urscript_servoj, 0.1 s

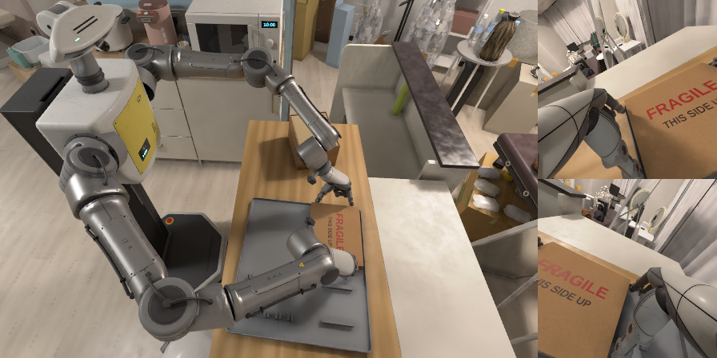R joints 57 63 -61 79 -116 47 -132, 735 -322 38, 3 17 -98, 99 -17 0, 74, tips 9 -10 133, 16 112 134, 7 47 80, -11 44 71. L joints 92 20 -101 56 -105 41 -109, 760 -86 39, -1 -17 -98, -100 4 0, 73, tips 9 10 133, 16 -111 135, 7 -47 80, -11 -43 71. Torso joints 734. Base. Camera 538 -669 900, -2 62 -78, 100 2 0
servoj([0.9994, 1.1035, -1.0647, 1.3802, -2.0303, 0.8249, -2.3057]) # right
rq_move(74) # right
set_thumb([0.009, -0.010, 0.133]) # right
set_index([0.016, 0.112, 0.134]) # right
set_middle([0.007, 0.047, 0.080]) # right
set_ring([-0.011, 0.044, 0.071]) # right
servoj([1.5999, 0.3430, -1.7547, 0.9788, -1.8305, 0.7071, -1.8990]) # left
rq_move(75) # left
set_thumb([0.009, 0.010, 0.133]) # left
set_index([0.016, -0.111, 0.135]) # left
set_middle([0.007, -0.047, 0.080]) # left
set_ring([-0.011, -0.043, 0.071]) # left
set_torso([0.734])
set_base([0.000, 0.000, 0.0000])

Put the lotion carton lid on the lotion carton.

servoj([0.9987, 1.0915, -1.0680, 1.3816, -2.0499, 0.8242, -2.2867]) # right
rq_move(75) # right
set_index([0.016, 0.112, 0.135]) # right
set_ring([-0.011, 0.043, 0.071]) # right
servoj([1.5965, 0.3264, -1.7572, 0.9669, -1.8394, 0.7050, -1.8884]) # left
set_thumb([0.008, 0.010, 0.133]) # left
set_index([0.016, -0.112, 0.134]) # left
set_base([0.000, 0.000, 0.0002])
